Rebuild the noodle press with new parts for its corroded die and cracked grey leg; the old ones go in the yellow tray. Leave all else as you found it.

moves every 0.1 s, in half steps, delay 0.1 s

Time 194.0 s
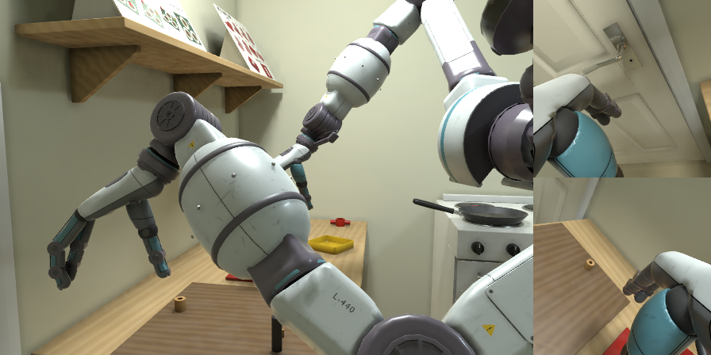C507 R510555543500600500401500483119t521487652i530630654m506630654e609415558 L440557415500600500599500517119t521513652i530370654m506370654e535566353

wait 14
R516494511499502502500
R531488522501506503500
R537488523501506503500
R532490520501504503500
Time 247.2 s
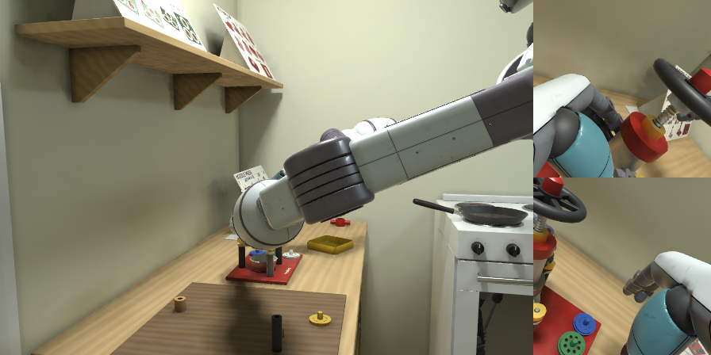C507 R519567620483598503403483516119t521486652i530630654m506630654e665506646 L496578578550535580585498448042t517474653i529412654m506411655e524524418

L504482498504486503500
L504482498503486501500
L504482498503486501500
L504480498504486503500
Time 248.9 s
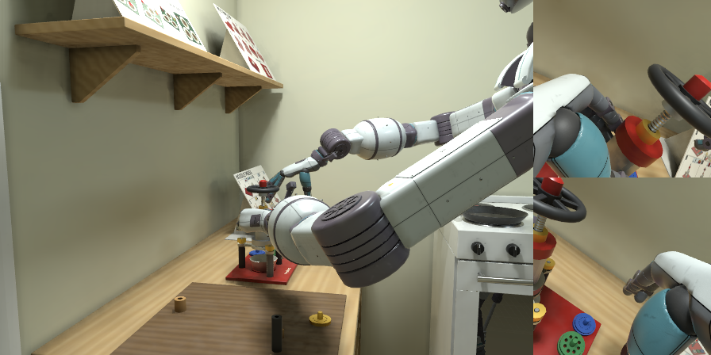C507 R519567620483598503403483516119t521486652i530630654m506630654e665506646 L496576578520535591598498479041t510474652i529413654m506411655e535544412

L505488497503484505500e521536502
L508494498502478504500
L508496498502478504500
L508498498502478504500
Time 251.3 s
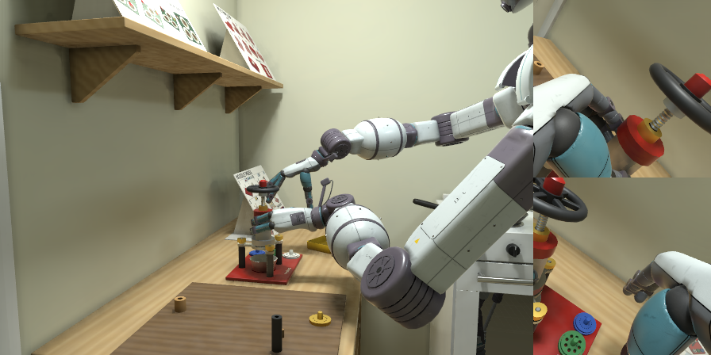C507 R519567619483598503403483516119t521486652i530630654m506630654e665506646 L498577578441534573578500562041t512474652i530413654m507412655e562576444

L507498505498478501500
L505498506500478500500
L505500506501478502500
L505500506499478503500e513496547
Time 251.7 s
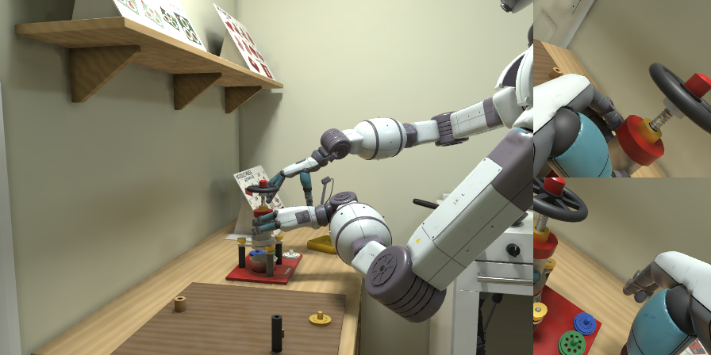C507 R519567619483598503403483516119t521486652i530630654m506630654e665506646 L498577578431535564568499574041t512474652i530413654m507412655e566578454

L505500506498478501500e509494549
L505498506498478501500
L504498507498480501500
L503498505498488501500
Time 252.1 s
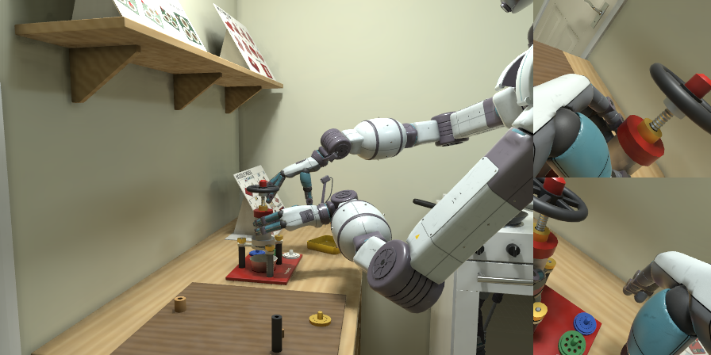C507 R519567619483599503403483516119t521486652i530630654m506630654e665506646 L498577578421534550553500585041t512474652i530413654m507412655e570577466

hold
L502500504
Lt510456485
hold
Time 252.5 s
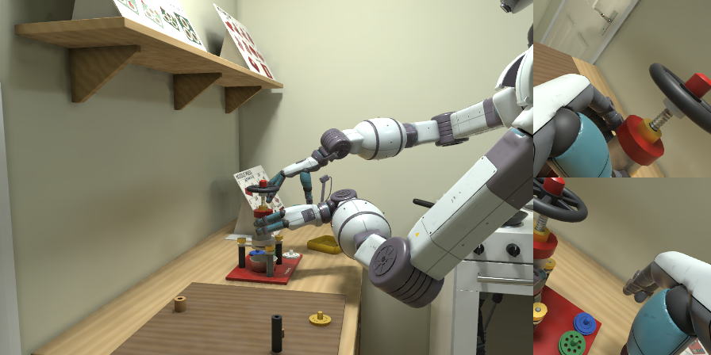C507 R519567619483598503403483515119t521486652i530630654m506630654e665506646 L498577578419534547550500586041t512474652i530413654m506412655e570577467

hold
L502502504t505477495i500515496m500508497
L502504504t501500500i500501500m500501500
Lt500501500i500499500m500499500
hold
L501506502t501500500
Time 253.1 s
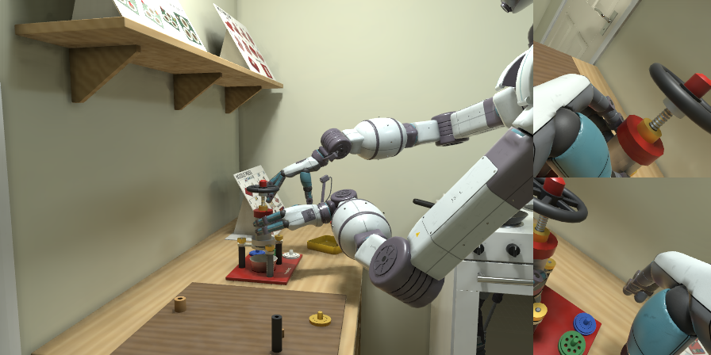C507 R519567619483598503403483516119t521486652i530630654m506630654e665506646 L498577578419534547550500586046t512476652i530410655m506409655e570577467

L501506502t500501500i500501500m500500499
Lt501505500i500496500m500496500
Lt505508501i500492500m500492500
Lt507508501i500487500m500489500
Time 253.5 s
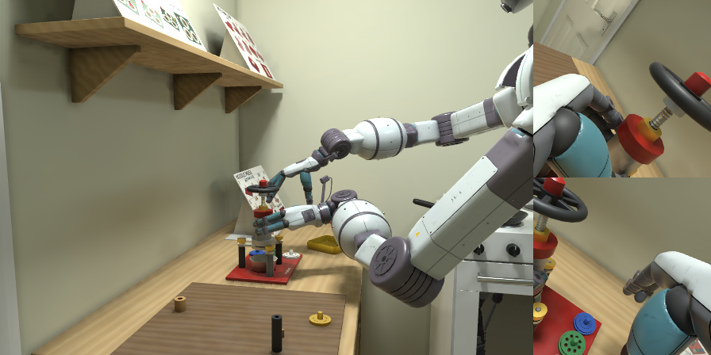C507 R520567619483598503403483516119t521486652i530630654m506630654e665506646 L498577579419534547550500586051t513479652i530408655m506407655e571577467

Lt506507501i500489500m500490500
Lt504506501i500492500m499493500
Lt502504500i500498500m499497500
Li500501500m500500499
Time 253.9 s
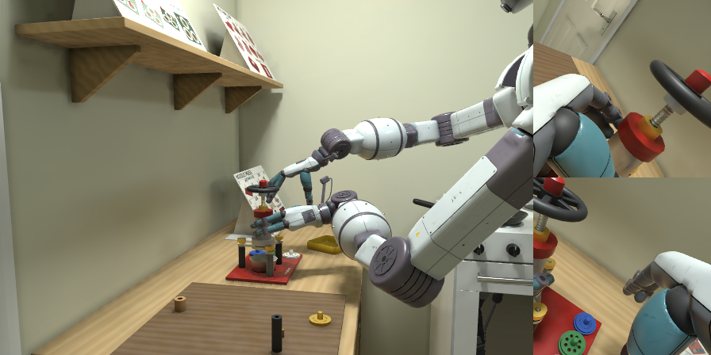C507 R519567619483598503403483516119t521486652i530630654m506630654e665506646 L498577579419534547551500586073t520488654i530395655m506395655e571577467

L499498498t501500500m500501500
hold
hold
hold
L499502498500508500500
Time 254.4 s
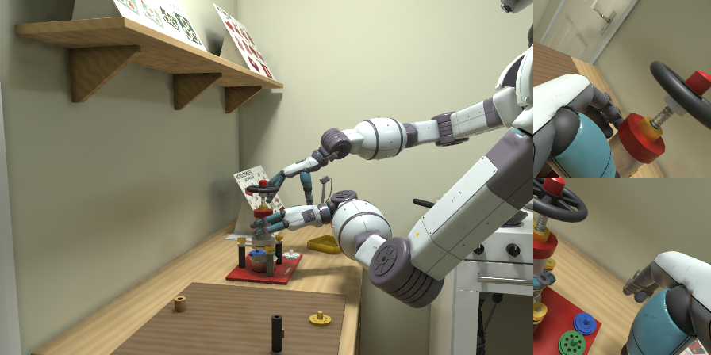C507 R519567619483598503403483516119t521486652i530630654m506630654e665506646 L498577578419534547551500586072t521488653i530396655m506396655e570577467

L497502495502518499500
L495502494502528499500e477504438
L494500492500534500500e470498423
L494500492500538500500e467494418
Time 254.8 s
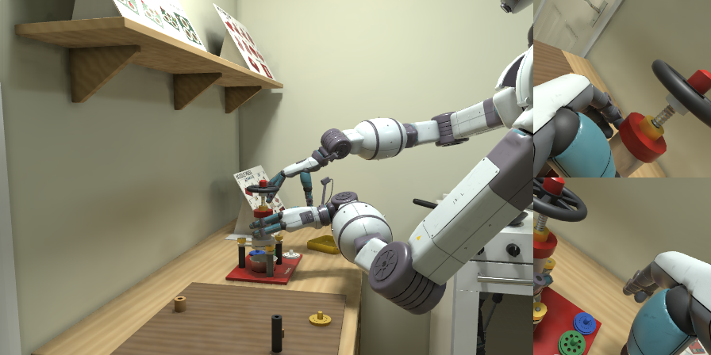C507 R519567619483598503403483516119t521486652i530630654m506630654e665506646 L498578578427534559563500578072t521488653i530396655m506396655e566577456

L495500494500540500500e466492416
L495500494500540500500e466488416
L493500495500540500500e465482419
L493498495500540500500e464476422
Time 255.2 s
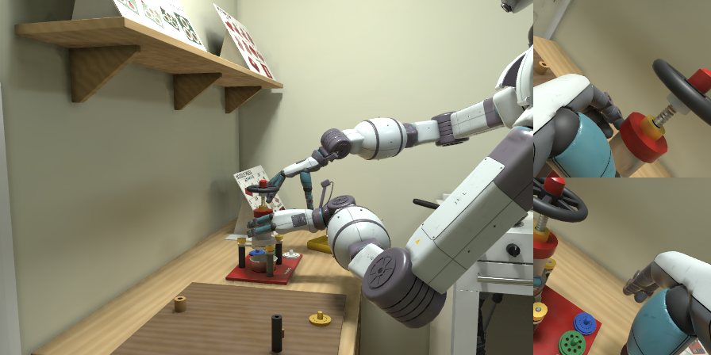C507 R519567619483598503403483516119t521486652i530630654m506630654e665506646 L498578578446535576581500558072t521488653i530396655m506396655e560575439

L493500495502540499500e464472424
L493500495502540499500e464468429
L493498495500540500500e464462433
L493500495500540500500e462456439
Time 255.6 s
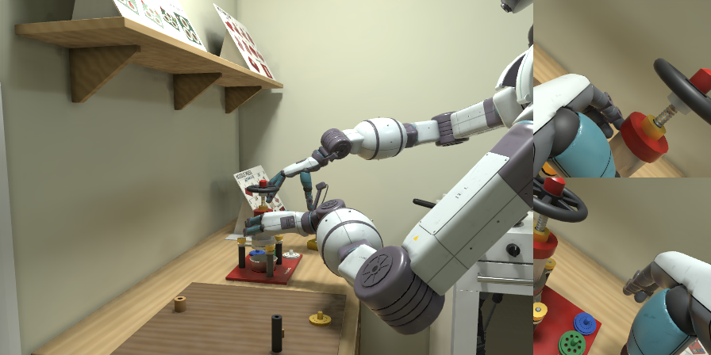C507 R519567619483598503403483516119t521486652i530630654m506630654e665506646 L497578578469534589594500533072t521488653i530396655m506396655e553569425

L492500497500540500500e460452444
L490500498500540500500e460450453
L490502498500540500500e459444460
L490500498500540500500e456438466
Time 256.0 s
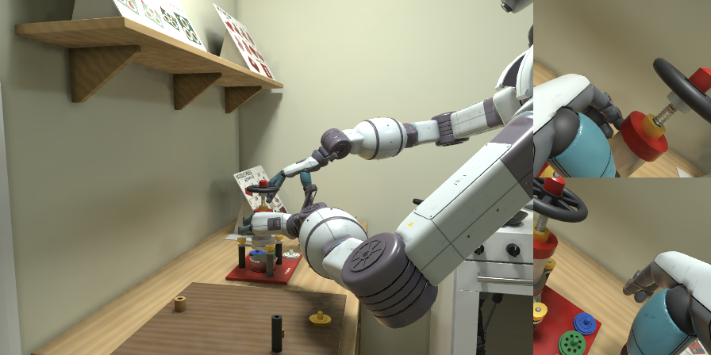C507 R519567619483598503403483516119t521486652i530630654m506630654e665506646 L497578578495534594600500506072t521488653i530396655m506396655e545559415

L492500497500540500500e453432474
L490500498499540498500e452426484
L489498501500538500500e448418495
L492498502500538500500e446412508
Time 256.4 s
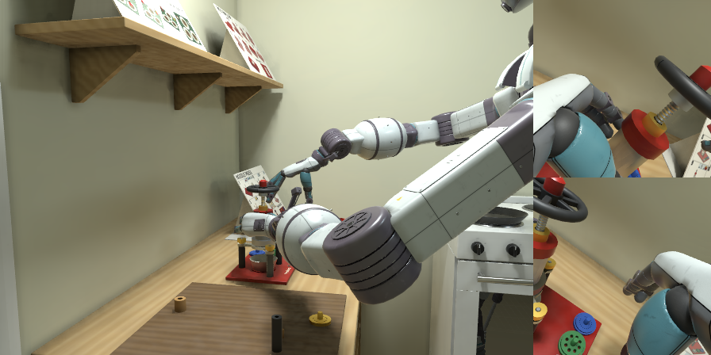C507 R519567619483598503403483516119t521486652i530630654m506630654e665506646 L496578578521534592597500478072t521488653i530396655m506396655e535545412

L492502502499540498500
L487500502500540500500
L487500502498540501500
L490502503498538501500
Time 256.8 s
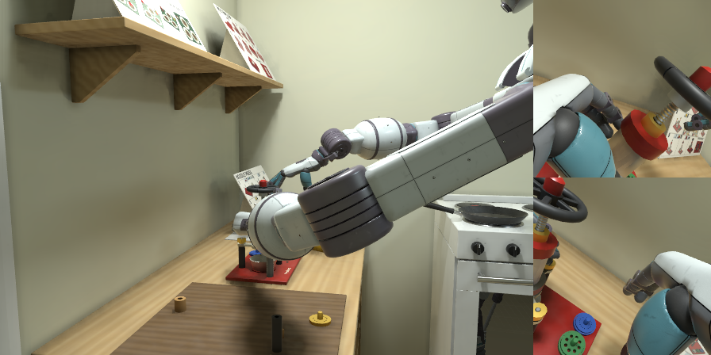C507 R519567619483598503403483516119t521486652i530630654m506630654e665506646 L496579578546533583587501451072t521488653i530396655m506396655e526529418

L490498503498538501500
L493502504497534499500
L494498505498528501500
L495498503498522501500
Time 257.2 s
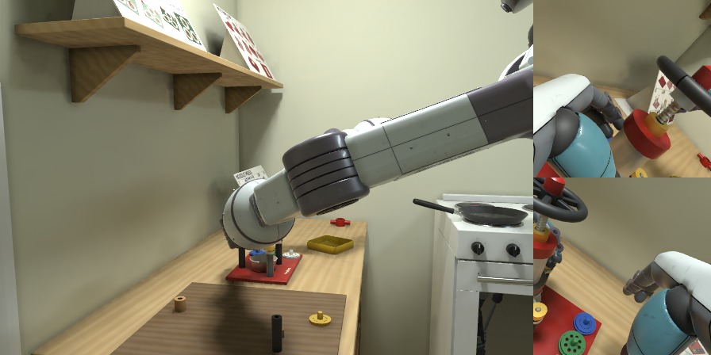C507 R519567619483598503403483516119t521486652i530630654m506630654e665506646 L495579578565534568572500431072t521488653i530396655m506396655e522520429

L497500499500514500500
L498498501500508500500
hold
hold
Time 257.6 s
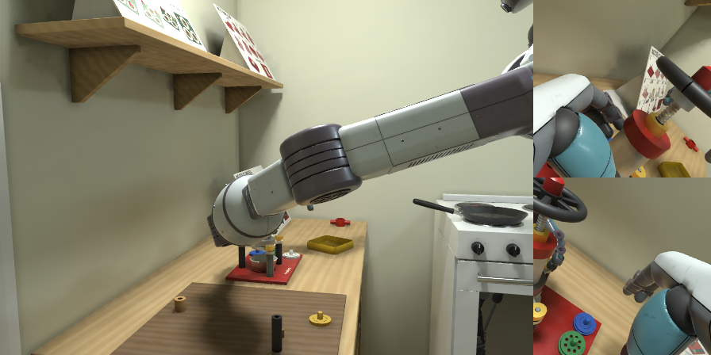C507 R519567619483598503403483516119t521486652i530630654m506630654e665506646 L495579578571534562566500425072t521488653i530396655m506396655e522519433

hold
hold
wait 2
L501500502
hold
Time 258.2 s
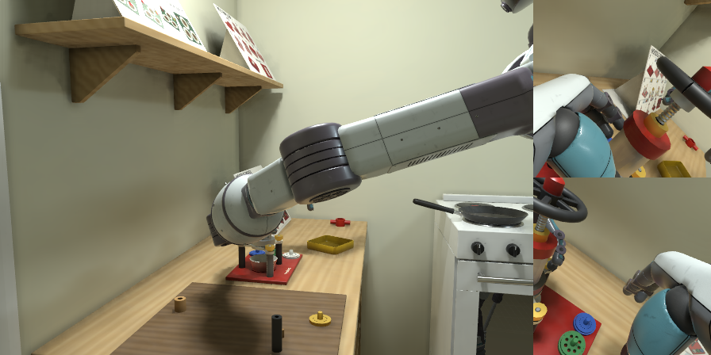C507 R519567619483598503403483516119t521486652i530630654m506630654e665506646 L495579578571534562565500424072t521488653i530396655m506396655e522518433

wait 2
L500502500t500498500i500503500m500504500
L501502502t500496500i500505500m500505500
Lm500505500
Lt500496500i500505500m500505500
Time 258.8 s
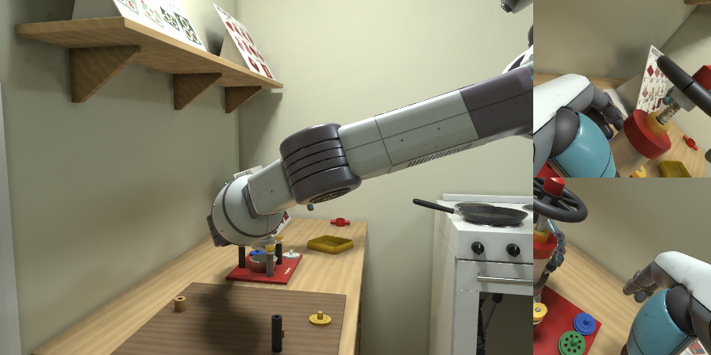C507 R519567619483598503403483516119t521486652i530630654m506630654e665506646 L495579578571534562565500424067t521487653i530399655m506399655e522518433

Lt500496500i500505500m500506500
Lt500496500i500505500m500506500
Lt500496500i500505500m500506500
Lt500496500i500505500m500506500
